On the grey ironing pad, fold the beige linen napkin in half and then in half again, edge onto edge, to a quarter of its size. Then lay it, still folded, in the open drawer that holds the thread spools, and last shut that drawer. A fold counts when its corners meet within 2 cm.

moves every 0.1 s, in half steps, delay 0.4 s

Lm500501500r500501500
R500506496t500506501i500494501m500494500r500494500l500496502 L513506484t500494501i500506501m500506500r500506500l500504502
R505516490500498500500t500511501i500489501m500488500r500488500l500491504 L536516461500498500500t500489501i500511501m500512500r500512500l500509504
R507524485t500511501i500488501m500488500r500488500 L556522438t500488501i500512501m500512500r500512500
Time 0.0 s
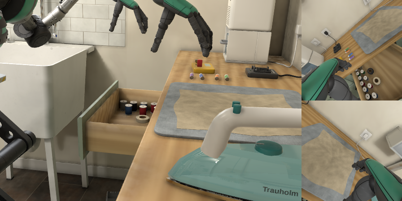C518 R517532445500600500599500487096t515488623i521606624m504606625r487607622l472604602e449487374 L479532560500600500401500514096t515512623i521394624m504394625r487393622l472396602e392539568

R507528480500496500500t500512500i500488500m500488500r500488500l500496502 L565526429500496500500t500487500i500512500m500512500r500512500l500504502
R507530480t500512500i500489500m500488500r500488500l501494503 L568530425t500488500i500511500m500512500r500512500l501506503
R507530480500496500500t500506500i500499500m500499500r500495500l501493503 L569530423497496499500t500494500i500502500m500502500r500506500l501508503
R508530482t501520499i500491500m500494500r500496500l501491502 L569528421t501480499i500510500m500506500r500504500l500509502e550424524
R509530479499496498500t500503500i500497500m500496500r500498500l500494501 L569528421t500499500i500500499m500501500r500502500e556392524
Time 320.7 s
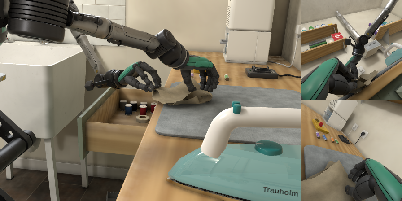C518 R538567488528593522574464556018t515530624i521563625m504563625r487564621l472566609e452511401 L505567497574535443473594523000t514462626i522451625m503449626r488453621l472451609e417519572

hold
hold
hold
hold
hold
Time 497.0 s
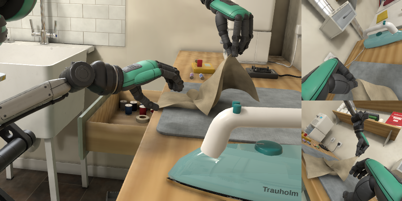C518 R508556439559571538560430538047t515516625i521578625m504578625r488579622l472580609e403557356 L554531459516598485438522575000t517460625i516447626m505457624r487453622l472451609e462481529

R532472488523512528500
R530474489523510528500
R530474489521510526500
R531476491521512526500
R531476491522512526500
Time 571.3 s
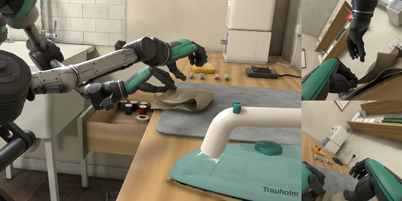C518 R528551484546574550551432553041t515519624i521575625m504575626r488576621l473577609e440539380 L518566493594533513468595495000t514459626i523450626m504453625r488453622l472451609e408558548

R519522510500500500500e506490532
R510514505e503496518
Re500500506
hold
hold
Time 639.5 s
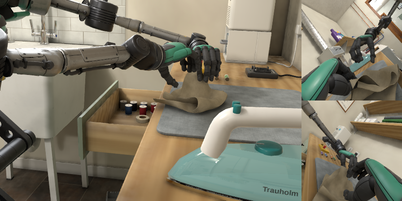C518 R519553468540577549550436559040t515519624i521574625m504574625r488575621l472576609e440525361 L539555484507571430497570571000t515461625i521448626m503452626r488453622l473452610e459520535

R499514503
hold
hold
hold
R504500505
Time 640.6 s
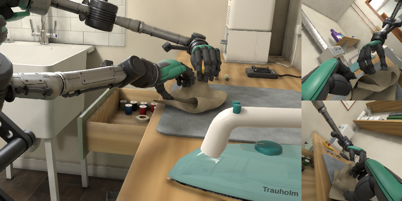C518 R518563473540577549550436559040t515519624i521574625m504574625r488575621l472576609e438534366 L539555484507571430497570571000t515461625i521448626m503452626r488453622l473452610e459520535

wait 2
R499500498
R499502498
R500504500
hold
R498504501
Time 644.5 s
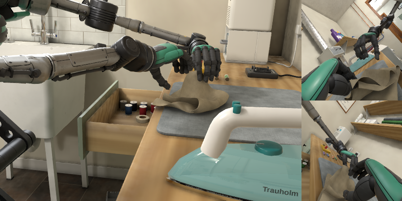C518 R514551465540577549550436559041t515518625i521574625m504574625r488575621l472576609e437526357 L539555484507571430497571571000t515461625i521448626m503452626r488453622l473452610e459520535

R500500500
L496502506500498500500
L489508515500494500500
L483514523500492500500
L479520525500492500500
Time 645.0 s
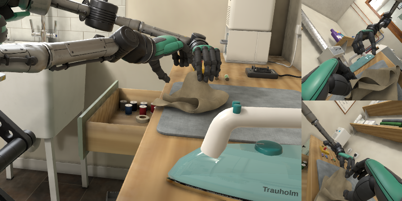C518 R514547463540577549550437559040t515519625i521574625m504574625r488575621l472576609e437522355 L539555484507571430497570571000t515461625i521448626m503452626r488453622l473452610e459520535

L482526520500494500500
L488532513500496500500
L492532507
L497528503498498501500
L498520501
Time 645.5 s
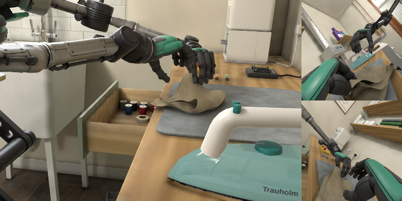C518 R514547463540577549550437559040t515519625i521574625m504574625r488575621l472576609e437522355 L536559489510571430493570571000t515461625i521448626m503452626r488453622l473452610e455521543

L500512500
hold
hold
hold
hold
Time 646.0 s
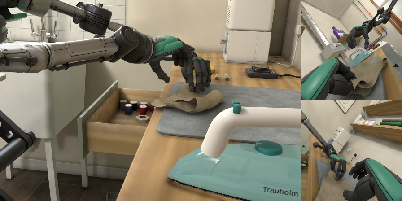C518 R514547463540577549550437559040t515519625i521574625m504574625r488575621l472576609e437523355 L535565490511570430492571570000t515461625i521448626m503452626r488453622l473452610e453524544

L499498498t502480492i499510496m501505497r500498500l499498500
L500494496t501493496i499501498m501496498r499492500l498492501
L500492496t500506499i499490500m501484501r500485500l499486500
L500492496t499512500i499487500m501487500r500482501l500485500
L500490496t499514501i500487500m500488500r500489500l501491499
L500490496t500507501i500494500m500495499l501493499
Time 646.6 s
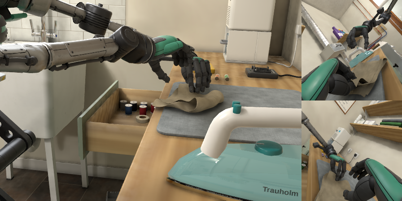C518 R514547463540577549550437559040t515519625i521574625m504574625r488575621l472576609e437523355 L535565490511570430492571570000t515461625i522448626m503451626r488453622l472451610e453524544

L500492496
L500494496
L500496494i500501500
L500496496
L501496504
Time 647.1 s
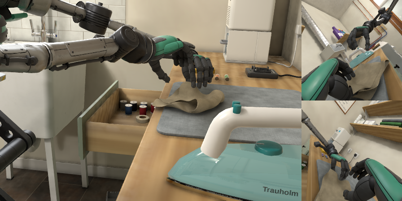C518 R514547463540577549550437559040t515519625i521574625m504574625r488575621l472576609e437523355 L535563489511571430492571570024t515473625i521434625m504434625r487434622l472433609e453523544

L500498513
L501498519
L500500522
L501498525
L502498527
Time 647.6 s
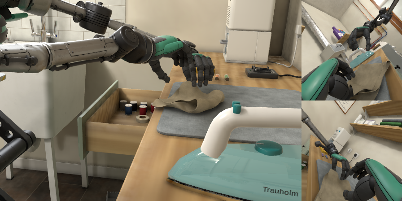C518 R514547463540577549550437559040t515519625i521574625m504574625r488575621l472576609e437523355 L535562489511571430492571570023t515472625i521434626m504434625r487434622l472431609e453523544

L500492530
L499488532
L498480535
L495476532
L494482519
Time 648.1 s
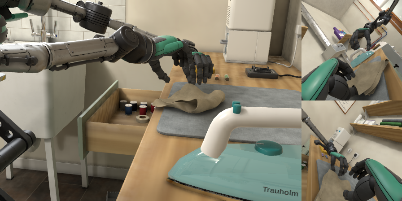C518 R514547463540577549550437559040t515519625i521574625m504574625r488575621l472576609e437523355 L536562495511571430492571570023t515472625i521434626m504434625r487434622l472431609e453523544

L498492507
hold
hold
R511506511 L502508499502500499500
R520514525 L504518499504500500500
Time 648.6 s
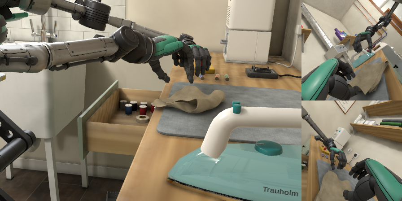C518 R514547463540577549550437559040t515519625i521574625m504574625r488575621l472576609e437523355 L535558502511571430492571570023t515472625i521435626m504434625r487434622l472431609e452521547

R528526541 L504528494507502502500
R532536546 L504532488509502501500
R524542542 L500524478
R514544531 L496512474504500500500
R504538516 L493504475
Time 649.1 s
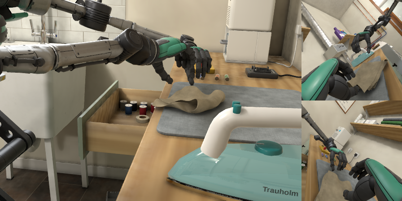C518 R517549466540577549550437559040t515519625i521574625m504574625r488575621l472576609e438523357 L535560502511572431491569571023t515472625i521435626m504434625r487434622l472431609e453521546

R500530504 L493500481
R500518500 L496500489
hold
R498500501
hold
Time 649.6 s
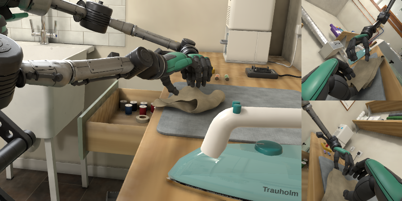C518 R521560475540577549550437559040t515519625i521574625m504574625r488575621l472576609e442529368 L535565496510575435492566575023t515472625i521435626m504434625r487434622l472431609e453522544

L497498499
L495498493
L494498485
L493498481
L492500479
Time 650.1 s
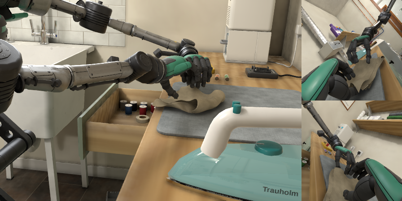C518 R521561475540577549550436559040t515519625i521574625m504574625r488575621l472576609e441531369 L535565496510575435492566575023t515472625i521435626m504434625r487434622l472431609e453522545

L494502483
L495504487
hold
hold
hold
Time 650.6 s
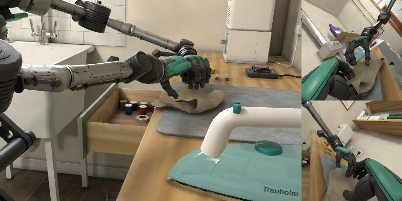C518 R521561475540577549550436559040t515519625i521574625m504574625r488575621l472576609e441531369 L533565491510575435492566575023t515472625i521435626m504434625r487434622l472431609e452522547

hold
L500502500
L500504500
hold
L499504498t500502500
L499506498
Lt499503500
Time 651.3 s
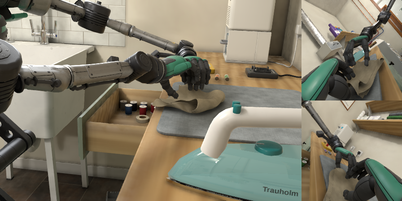C518 R521561475540577549550436559040t515519625i521574625m504574625r488575621l472576609e441531369 L533566490510575435492566575022t515471625i521435626m504434625r487434622l472431609e451522547

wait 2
Lt500505501
hold
Lt500506501
hold
Lt499507501
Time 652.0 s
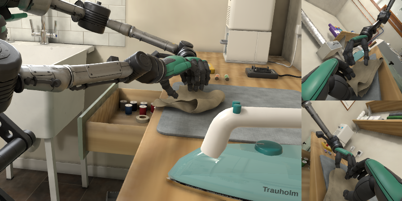C518 R521561475540577549550436559040t515519625i521574625m504574625r488575621l472576609e441531369 L533566490510575435492566575021t515470624i521435626m504434625r487434622l472431609e451523547

R502506499
R502514499
R500518500 Lt500507502
R500514500
R500508500
Lt500508502
hold
L500504500
Lt499509501
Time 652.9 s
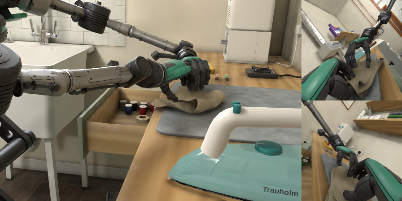C518 R521564475540577549550436559040t515519625i521574625m504574625r488575621l472576609e440533369 L533566490510575435492566574022t515471624i521435626m504434625r487434622l472431609e451523547

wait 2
R500502500
R502504499
R503504501
R501504502 L500504500t499509501
Rt500500499
R500504500
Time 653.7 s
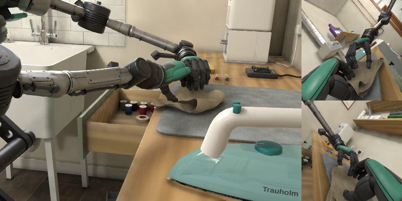C518 R521565474540577549550436559040t515519625i521574625m504574625r488575621l472576609e440533369 L533566490510575434492566574022t515472625i521435626m504434625r487434622l472431609e451523547

L501506502
hold
hold
R500504500 Lt500508500
Rt500499501
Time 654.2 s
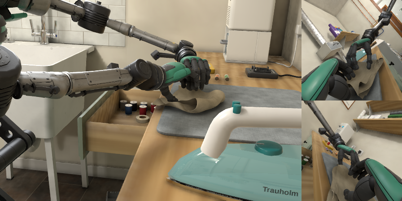C518 R521565474540577549550436559039t515520624i521574625m504574625r488575621l472576609e440533370 L533566490510575434492566574023t515472625i521435626m504434625r487434622l472431609e451523547

R499504496
R495502491
R494502489t499497501 Lt500508502
R493502488t499495501
R493502488t499494500
R493502488
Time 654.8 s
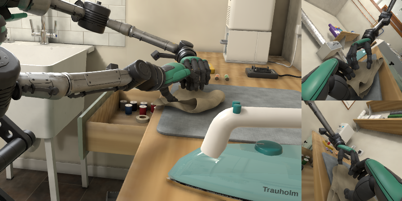C518 R521566474540577549550436559037t515522624i521574625m504574625r488575621l472576609e440534369 L533566490510575434492566574023t515473623i521435626m504434625r487434622l472431609e451523546

Rt500493500
R499502496
Rt500493501
Rt500493501
Rt500492501
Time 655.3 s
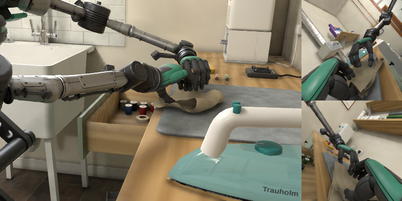C518 R519566471540577550550436559037t515522624i521574625m504574625r488575621l472576609e438534366 L533566490510575434492566574023t515472624i521435626m504434625r487434622l472431609e451523546

Lt499508502
hold
R502502499 L501504502
R502496499t500492501 L500500500
R500490500 L500496500t499508501
R499482498t499493500
R500480500
R500486500t500501500 Lt500505500
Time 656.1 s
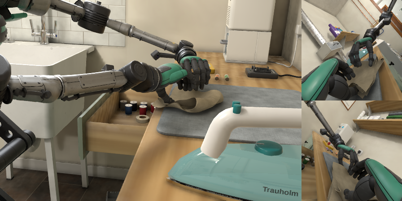C518 R518566471540577550550436559038t515521624i521574625m504574625r488575621l472576609e438534366 L533566490510575434492566574023t515472625i521435626m504434625r487434622l472431609e451523547

Rt500505500 Lt500504500
Rt501506500 Lt500503500
R501498502 Lt500502500
hold
Lt500501500
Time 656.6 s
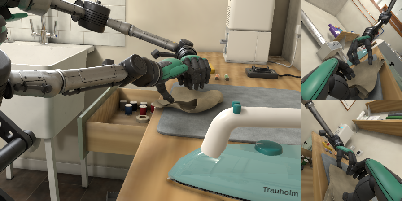C518 R518562471540577549550436559046t514513625i521574625m504574625r488575621l472576609e438532365 L533565490510575435492566575026t515475625i521435626m504434625r487434622l472431609e451522547

hold
R501498502 Lt500501500
hold
Lt500500499
hold
Lt500499500
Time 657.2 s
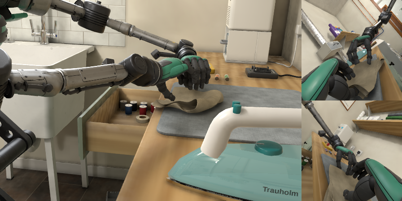C518 R519562471540577549550436559040t515519625i521574625m504574625r488575621l472576609e439532365 L533565490510575435492566575025t515474625i521435626m504434625r487434622l472431609e451522547

Lt500498500
R499488496 L502498512
R497474493 L508498527t500499500
R495460487 L515496539
R493454481 L519492546
R489452472 L521480539
R485456467 L521466522
R483462466 L517458504
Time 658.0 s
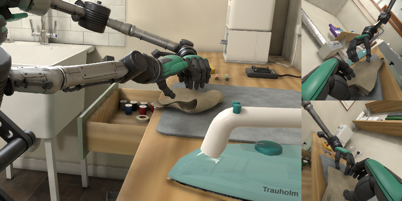C518 R519560471540577549550436559040t515519625i521574625m504574625r488575621l472576609e439530364 L533565492510575435492566575024t515473624i521435626m504434625r487434622l472431609e452522546

R484468468 L512458493
R489480476 L507470491
L504484494
hold
hold
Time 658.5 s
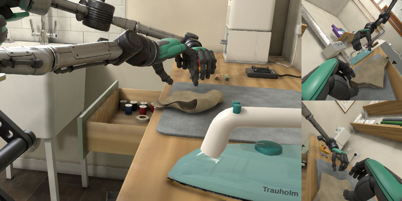C518 R516548463540577549550436559040t515519625i521574625m504574625r488575621l472576609e437523356 L539559500510575434492566574023t515472624i521435626m504434625r487434622l472431609e456520541

hold
L498500501
hold
R499500498
hold
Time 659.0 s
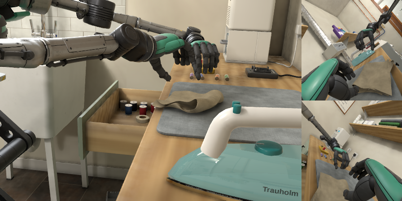C518 R514546461540577549550437559040t515519625i521574625m504574625r488575621l472576609e436520353 L540555499510575434492566574023t515472624i521435626m504434625r487434622l472431609e456518541

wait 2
L500498489504496500500t500504500i500495500m500496500r500495500l500496500
L499496479506494500500t500510500i500490500m500490500r500490500l500490500
L498492471507492502500t500514500i500485500m500486500r500485500l501488500
L496492467507492502500t500517500i500484500m500484500r500484500l500484500
L496492461509490501500t500513500i500488500m500488500r500487500l500488500
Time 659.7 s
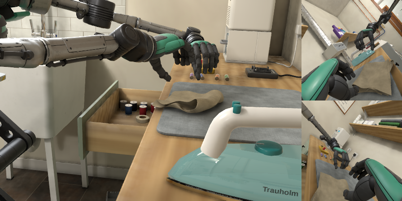C518 R514546460540577549550437559040t515519625i521574625m504574625r488575621l472576609e436520352 L540555499510575434492566574023t515472624i521435626m504434625r487434622l472431609e456518541

L496492456511488500500i500493500m500493500
L498494456509488501500l500498500
L499498458509488501500
L499502462509488501500
L500504466507488502500
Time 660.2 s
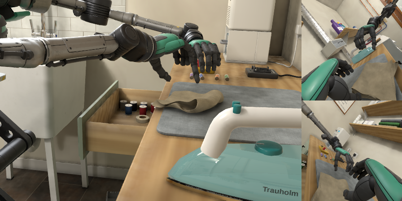C518 R514546460540577549550437559040t515519625i521574625m504574625r488575621l472576609e436520352 L539554492514579440485561578062t515492624i521415626m504415625r487414622l472411609e452516548

L500508472505488502500
L500510477504492500500
L499516485
L500518494502498499500
L499516498
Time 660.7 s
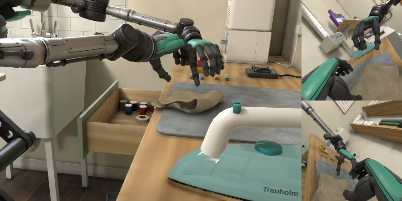C518 R514546460540577549550437559040t515519625i521574625m504574625r488575621l472576609e436520352 L540554482518584449476554580067t515495624i521412626m504412625r487411622l473411609e451514551

L500512500
hold
L500502500
hold
hold
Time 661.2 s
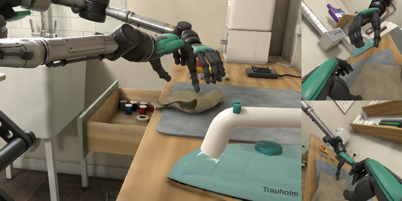C518 R514546460540577549550437559040t515519625i521574625m504574625r488575621l472576609e436520352 L540558479520585452472552581067t515495624i521412626m504412625r487411622l473411609e451514551

L500508500
L500516500
L502520499
L502516499
hold
hold
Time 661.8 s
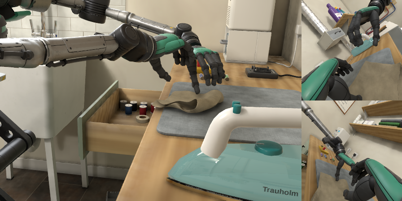C518 R514546460540577549550437559040t515519625i521574625m504574625r488575621l472576609e436520352 L540559479520585452472552581067t515495624i521412626m504412625r487411622l473411609e451515551

hold
L500502500
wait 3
L500500500498500501500t500501500
L500502500
L500502500
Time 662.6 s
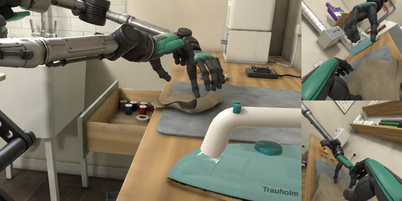C518 R514546460540577549550437559040t515519625i521574625m504574625r488575621l472576609e436520352 L540563479520585452472552581067t515494624i521412626m504412625r487411622l473411609e451517550

hold
Lt500502501
hold
hold
Lt500502500
Lt500503499
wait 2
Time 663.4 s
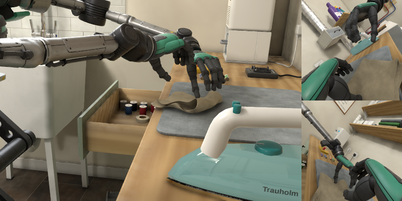C518 R514546460540577549550437559040t515519625i521574625m504574625r488575621l472576609e436520352 L540563479520585451472553580067t515494625i521412626m504412625r487411622l473411609e451517550

hold
L505502496
L510502492
L513502489
L513502489
L513502489
L514502491
hold
L505502496t499500500
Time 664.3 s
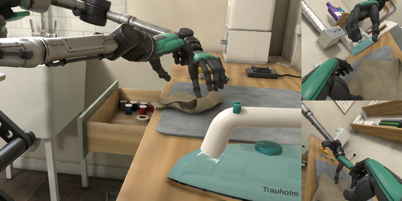C518 R514546460540577549550437559040t515519625i521574625m504574625r488575621l472576609e436520352 L542563478520585451472552580068t516495624i521412626m504412625r487411622l473411609e452517548

hold
hold
L497502499
L492502496t498499500
L490502497
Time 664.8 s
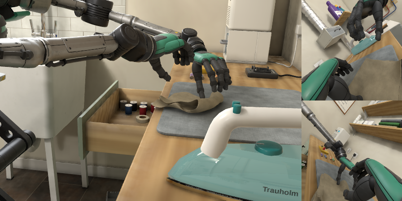C518 R514546460540577549550437559040t515519625i521574625m504574625r488575621l472576609e436520352 L544562476520585452472552580069t516496624i521412626m504412625r487411622l473411609e454517545

L490502497
L493502498
Lt502500501
Lt503501501
L499500498
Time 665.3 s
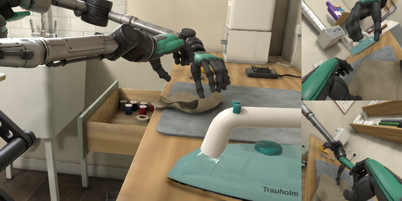C518 R514546460540577549550437559040t515519625i521574625m504574625r488575621l472576609e436520352 L543563476520585452472552580068t513495624i521412626m504412625r487411622l473411609e454517546

L499498498t503499500i500501500m500503500r500502500l500501500
L498488501t503495500i500504500m500505500r500505500l500503500
L500472506t502498500m500505500l500502500
L505458524t500497500i500504500m500505500r500505500l499499499
R497498499 L510456543496502500500t500497500i500504500m500503500r500504500
L515478558485506495500l499497498
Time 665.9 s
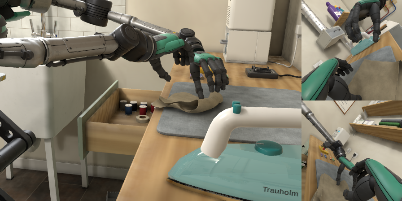C518 R514546460540577549550437559040t515519625i521574625m504574625r488575621l472576609e436520352 L542562476520585451472552580065t514493625i521413626m504414625r487412622l473413610e453517547

L521502561476512492500t500501500i500500499l499492498
L521524545476510494500t500495499i500503499m500502499
L519530523482508496500t500499500i500501500m500501500l499496499
L511530502490504497500t500495499i500504500m500501500l500505500
L505524492t500501500i500499500m500499500l500505500
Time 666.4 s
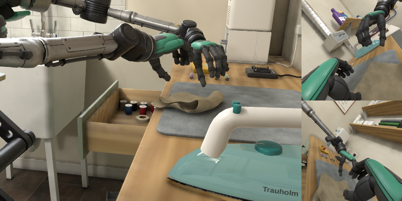C518 R514546460540577549550437559040t515519625i521574625m504574625r488575621l472576609e436520352 L544555485520581445476558578054t515488625i521419626m504419625r487419622l473417611e452515549

L502514493i500499500m500499500
Ll500501499
Ll500501500
hold
L501500497
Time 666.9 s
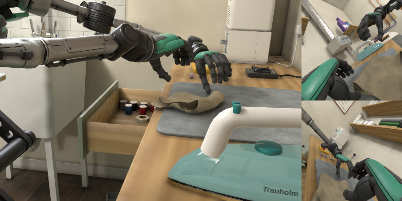C518 R514546460540577549550437559040t515519625i521574625m504574625r488575621l472576609e436520352 L548561488520574436482567572049t515485624i521421625m504421625r487419622l473416610e457522538

L511500494
L517500489
L522502485
L521502481
L516500479
L507500480
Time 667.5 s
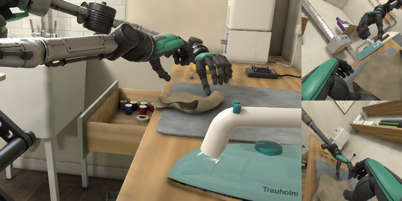C518 R514546460540577549550437559040t515519625i521574625m504574625r488575621l472576609e436520352 L548562488520574436481567572052t515487624i521420625m504420625r487419622l473417609e458523536

hold
hold
L500500500
hold
hold
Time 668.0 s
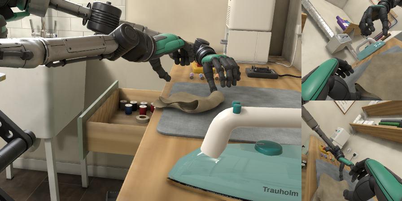C518 R514546460540577549550437559040t515519625i521574625m504574625r488575621l472576609e436520352 L553562483520574436481567572052t515487624i521420625m504420625r487419622l473417609e463522523

L494498500
L480496499
L474496495
R499498503499500498500 L474498488
L484502485
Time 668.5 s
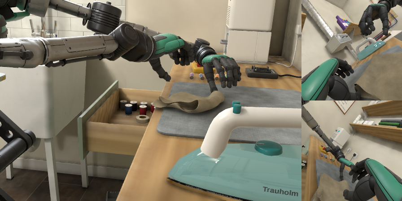C518 R514546460540577549550437559040t515519625i521574625m504574625r488575621l472576609e436520352 L553562483520574436481567572052t515487624i521420625m504420625r487419622l473417609e463522523

L489508487
L495506491
R500500500
hold
hold
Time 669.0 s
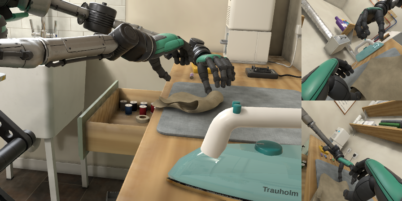C518 R514546460541577549549436559040t515519625i521574625m504574625r488575621l472576609e436520352 L548562481520575436481567572052t515487624i521420625m504420625r487419622l473417609e458523536

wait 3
L500502500
hold
Lt501501500
L499504498
hold
